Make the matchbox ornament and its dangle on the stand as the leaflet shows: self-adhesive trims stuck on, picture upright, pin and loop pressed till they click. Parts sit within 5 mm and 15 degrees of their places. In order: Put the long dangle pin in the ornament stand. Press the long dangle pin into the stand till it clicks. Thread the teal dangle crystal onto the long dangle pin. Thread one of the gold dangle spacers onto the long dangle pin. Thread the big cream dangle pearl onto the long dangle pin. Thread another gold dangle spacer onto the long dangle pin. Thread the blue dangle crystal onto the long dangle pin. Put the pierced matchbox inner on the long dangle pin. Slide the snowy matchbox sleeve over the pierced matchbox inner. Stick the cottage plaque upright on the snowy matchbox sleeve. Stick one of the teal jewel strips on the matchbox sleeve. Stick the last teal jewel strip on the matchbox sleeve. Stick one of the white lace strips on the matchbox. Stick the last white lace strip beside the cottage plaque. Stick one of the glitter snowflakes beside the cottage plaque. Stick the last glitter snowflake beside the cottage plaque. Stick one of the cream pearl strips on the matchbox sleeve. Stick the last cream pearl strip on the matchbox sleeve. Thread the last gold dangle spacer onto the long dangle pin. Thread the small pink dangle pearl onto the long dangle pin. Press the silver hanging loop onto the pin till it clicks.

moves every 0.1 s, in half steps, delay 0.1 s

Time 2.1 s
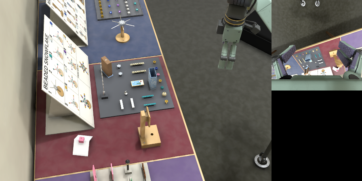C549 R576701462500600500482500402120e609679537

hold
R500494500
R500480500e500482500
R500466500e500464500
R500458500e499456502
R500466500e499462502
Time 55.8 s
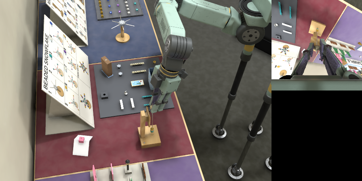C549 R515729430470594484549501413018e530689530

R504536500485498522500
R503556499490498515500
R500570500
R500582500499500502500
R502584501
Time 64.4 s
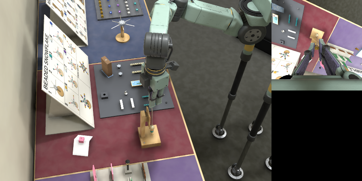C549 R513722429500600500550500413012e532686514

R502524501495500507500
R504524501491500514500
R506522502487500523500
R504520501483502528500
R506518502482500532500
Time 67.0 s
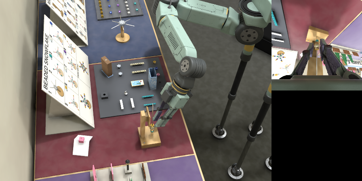C549 R522754435459588476549500413020e529698539

R530494573516506470500e507506543
R525496576517506466500
R523498579518506464500
R519500580517508468500
R515502585515508471500
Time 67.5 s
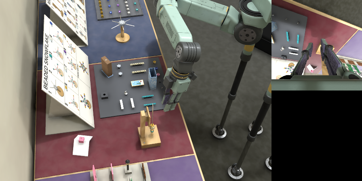C549 R530752454483598491545499411024e531700551

R507506588513510477500
R501512592509512482500
R493518598507512488500
R489524603505512491500
R485526608503514497500
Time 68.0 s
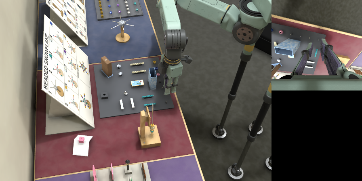C549 R530755478499600499536500407024e539704571

R482528609501516498500
R480528608500514500500
R480530608503514499500
R483528602502514501500
R483524596502514501500
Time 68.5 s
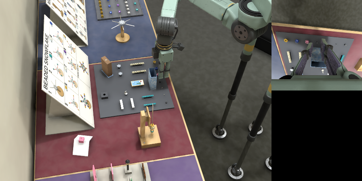C549 R525763506500600500524500403024e557711593

R488518572502510501500
R492512544501506498500
R496506522
hold
hold
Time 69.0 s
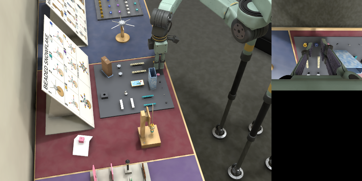C549 R523766520501600499517499402024e565714600

hold
hold
hold
hold
R500510500
R500518500
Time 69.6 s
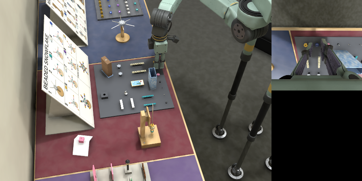C549 R523767520501600500517500402024e565714600

R500524500
R500522500
R500516500
R500510500
hold
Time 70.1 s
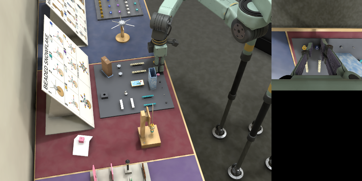C549 R523772520501600500517500402024e565716600

hold
R500500500499500502486
hold
hold
hold
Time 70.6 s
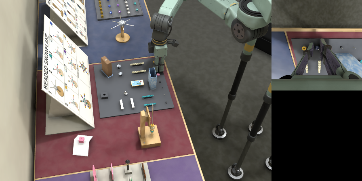C549 R523772520500600500517500402013e565717600

hold
hold
R500492500
R500480500
R501466498
R500456494
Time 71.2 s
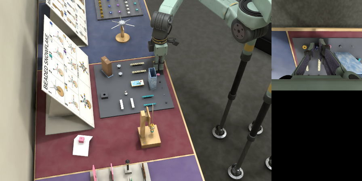C549 R523768520500600500517500402013e565715600

R504444474
R508436452
R509432431
R509432420
R506434410501496498500
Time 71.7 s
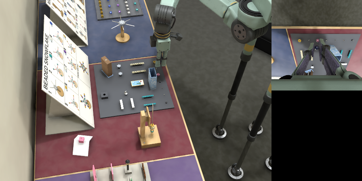C549 R525752507500600500517500402013e555704591

R501438406501494498500
R494444404500490500500
R487450403500488500500
R484454400500486500500
R484456400498486499500
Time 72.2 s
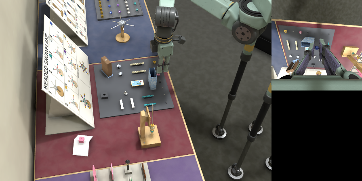C549 R523737481501600501526501404013e540693567

R483456399497486501500
R483454399499486502500
R483456399499486502500
R481456399499486502500
R478460400499486502500
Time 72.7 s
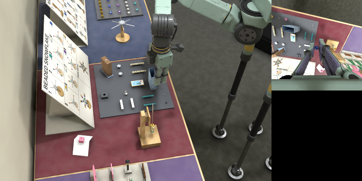C549 R519725455500600501538501408013e533687541

R476464399497486501500
R474470398497486501500
R473478407499488502500
R478488429499490502500
R482494457499494502500
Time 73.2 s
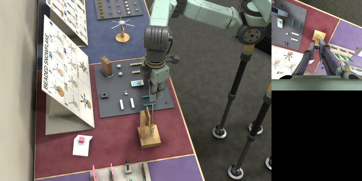C549 R513718430501600501549500413013e533684514

R489498479
hold
hold
hold
hold
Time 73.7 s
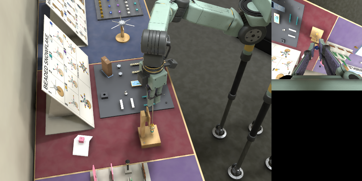C549 R512718428500600500550500413013e533684511

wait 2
R503504503
R507508505
R511512506
R514516508
R511520504
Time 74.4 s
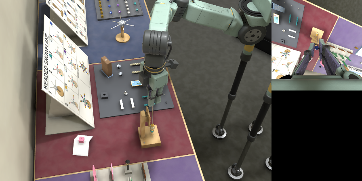C549 R513719429500600500550500413013e532685513

R504522501
R500526500499500504500
R502528501495500507500
R504524501490500515500
R504520501486500527500
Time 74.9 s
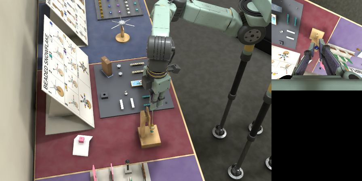C549 R514726429496600498550500413013e531687518

R504518501482500532500
R504516501481500533500
R504518501481500533500e498508551
R504520501482498532500e491528540
R504530501484498524500e491532531
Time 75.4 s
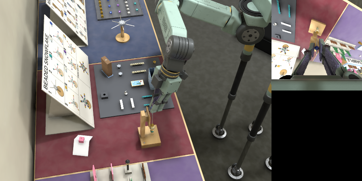C549 R515731430468593482549500413013e530689531

R502546501488500519500e493526525
R502564501493500512500e492528514
R502578501
R500576500
R500560500
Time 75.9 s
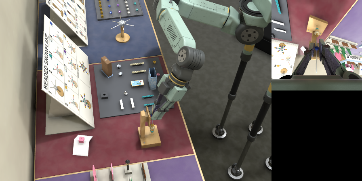C549 R516746430457587475550500413013e528697534

R500538500
R500520500500500500508
hold
hold
hold
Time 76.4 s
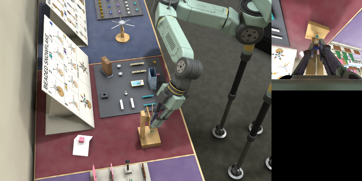C549 R516753430457587475550500413020e528699534

R500500500
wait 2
R514498508
R528494517
R541490528498504499500
R540490536496510499540
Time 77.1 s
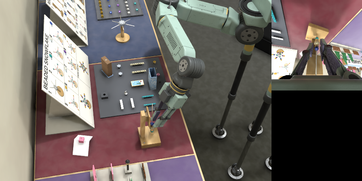C549 R520752432457587475550500413021e528698537

R521492540495522496540
R496496539495530496540
R480498537493536495540
R474500535491538495537
R474498535491538495500
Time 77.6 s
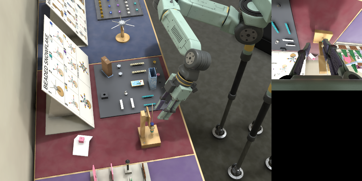C549 R521751442454587481528494404048e530697543

R471498536492538493500e502510518
R472498534491538495500
R472500534491538495500
R474498535491538495500
R473498537491538495500
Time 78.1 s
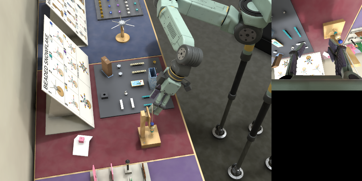C549 R514750451454588490493485401072e530698548

R474498535493538495500
R472500534493538495500
R472500534491538495500
R474498535491538495500
R474498535491538495500
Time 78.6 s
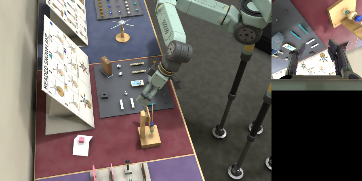C549 R507750460456590499459479411072e532699552

R473498537491538495500
R473500537491538495500e503514516
R474498535493538495500
R474498535493538495500
R474498535491538495500
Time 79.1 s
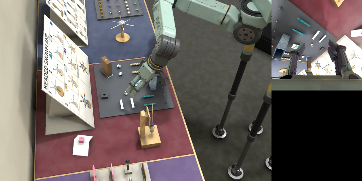C549 R500750470462592506430476432072e532701556

R473498537491538496500
R472498534491538496500
R474498535491538495500
R474500535491538495500e508488512
R474500535493538495500e512474513
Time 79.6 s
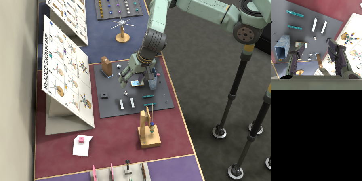C549 R493749479469595511411475462072e534701560

R474498535491538495500e510480512
R474498535491536495500
R472498534491538495500
R474498535491538495500
R474498535491538495500
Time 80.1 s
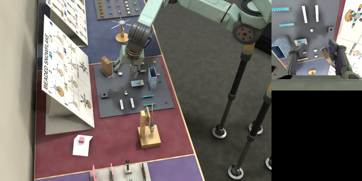C549 R486749488478597513402478497072e536699563

R475498533491536496500
R475498533491538496500
R472498534491538495500
R474498535493538495500
R474500535493538495500
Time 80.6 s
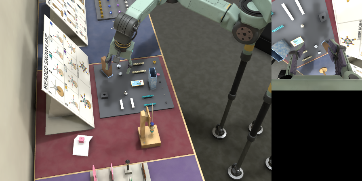C549 R479748497487599510407484532072e537701565

R474498535491538495500
R474498535491538495500
R475498533491538495500
R473500532493538497500
R472500534491538496500
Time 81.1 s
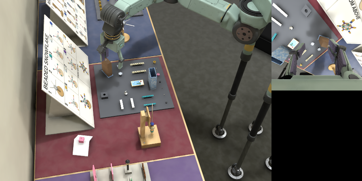C549 R472748506495600506423492564072e537702566

R475498533491534495500
R475498531493534495500
R483498521494526498500
R490500515496516499500
R495500509498508499500
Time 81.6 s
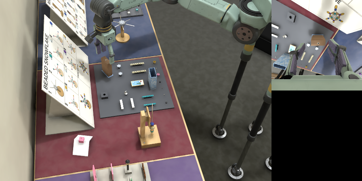C549 R466748514500600500444500583072e537703567

hold
hold
hold
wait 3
R498510499500496500500
R499520497500492500500
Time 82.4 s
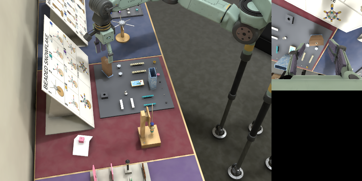C549 R465748514500600500446500584072e537703567

R501526498500492500500
R500526500500494500500
R500520500
R500514500
hold
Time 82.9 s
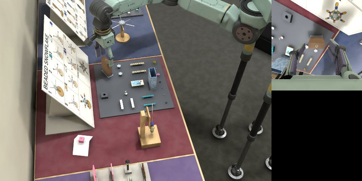C549 R465754514500600500441500581072e537706568

hold
R500500500500500500476
hold
hold
hold
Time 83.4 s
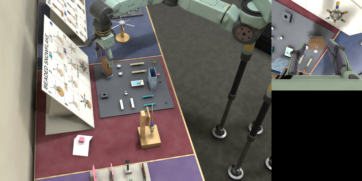C549 R465754514500600500441500581061e537706568

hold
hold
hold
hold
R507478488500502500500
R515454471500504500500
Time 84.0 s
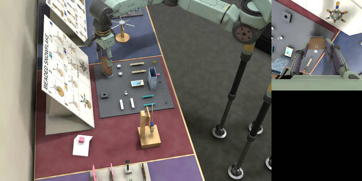C549 R466753513500600500442500581051e537706567

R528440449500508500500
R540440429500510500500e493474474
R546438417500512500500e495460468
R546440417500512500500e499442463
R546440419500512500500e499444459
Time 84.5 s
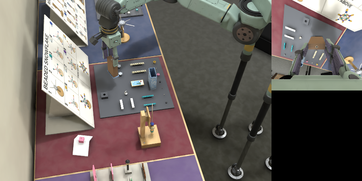C549 R476737495499600500450499586051e536695560

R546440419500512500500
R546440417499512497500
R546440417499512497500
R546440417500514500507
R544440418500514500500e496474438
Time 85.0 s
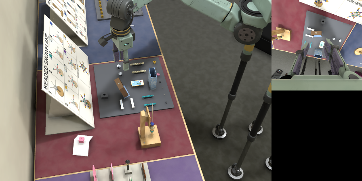C549 R488721474500600500460499592048e535684547

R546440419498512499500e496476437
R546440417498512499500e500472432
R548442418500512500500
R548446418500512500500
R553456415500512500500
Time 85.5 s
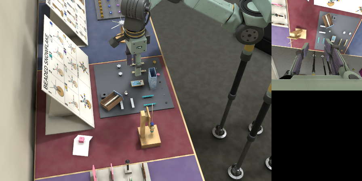C549 R500705453500600500471500596048e536677529

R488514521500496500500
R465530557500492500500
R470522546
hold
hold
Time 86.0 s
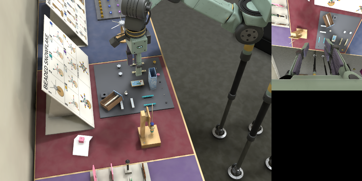C549 R499707455500600500469500595048e536677531

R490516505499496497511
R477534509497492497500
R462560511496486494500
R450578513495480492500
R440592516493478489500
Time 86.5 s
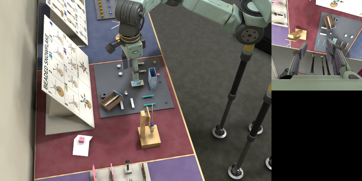C549 R492718457505600498460504592059e532685533

R443590515493478489500
R443590515493478491500
R443592515493478491500
R442594517495478492500
R443592515495478492500
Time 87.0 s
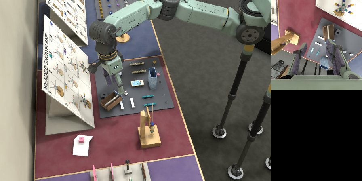C549 R476743461516599494443514581059e527701530

R446586514495478492500
R448580512495480492500
R460562510496484494500
R474540507497490497500
R489514502
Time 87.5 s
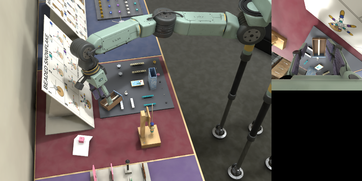C549 R465761464525597493433522571059e525711518

hold
hold
R500500500
hold
hold
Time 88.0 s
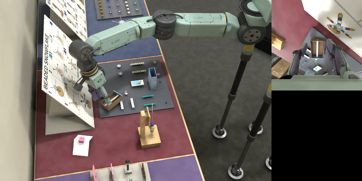C549 R465761464524597493433522570059e525711518

hold
R500506500499500502500
R500512500
R502518501499502502500
R502520501499502502500
R503520499
